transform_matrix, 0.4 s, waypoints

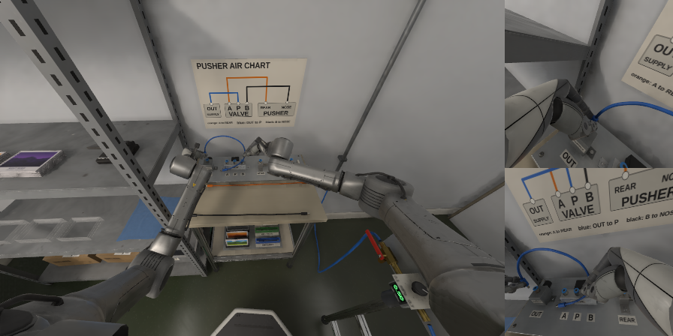R 772 71 145, 5 72 -70, 100 -7 1, 0, tips 18 46 134, 18 55 135, 7 49 68, -11 46 60. L 776 285 132, 68 -42 -60, -53 -85 0, 0, tips 17 -40 134, 18 -61 136, 7 -48 67, -11 -47 60. Base. Head 3 44. Camera 139 5 671, 71 4 -70, 5 -100 0
right matrix: 0.043 0.998 0.052 0.772 0.695 -0.067 0.715 0.071 0.717 0.005 -0.697 0.145; gripper: 0.000; thumb: 0.018 0.046 0.134; index: 0.018 0.055 0.135; middle: 0.007 0.049 0.068; ring: -0.011 0.046 0.060
left matrix: 0.508 -0.532 0.678 0.776 -0.320 -0.847 -0.424 0.285 0.800 -0.002 -0.600 0.132; gripper: 0.000; thumb: 0.017 -0.040 0.134; index: 0.018 -0.061 0.136; middle: 0.007 -0.048 0.067; ring: -0.011 -0.047 0.060
base: 0.000 0.000 0.000
head: 0.054 0.769

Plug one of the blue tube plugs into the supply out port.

right matrix: 0.043 0.998 0.052 0.772 0.695 -0.067 0.716 0.071 0.717 0.005 -0.697 0.145; thumb: 0.022 0.078 0.118; index: 0.024 0.024 0.119; middle: 0.007 0.048 0.068
left matrix: 0.488 -0.533 0.692 0.786 -0.291 -0.846 -0.446 0.287 0.823 0.016 -0.568 0.122; thumb: 0.022 -0.054 0.129; index: 0.020 -0.046 0.130; middle: 0.007 -0.048 0.068
